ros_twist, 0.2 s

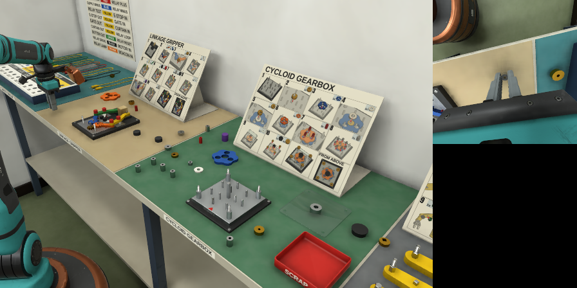R 564 308 880, 0 0 -100, 32 95 0, 14. Base. Camera -370 -927 1498, 77 39 -50, 45 -89 0

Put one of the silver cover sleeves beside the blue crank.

twist: {linear: {x: -0.001, y: 0.000, z: 0.054}, angular: {x: 0.00, y: 0.00, z: 0.00}}
gripper: {position: 0.000}
cmd_vel: {linear: {x: 0.000, y: 0.000}, angular: {z: 0.00}}
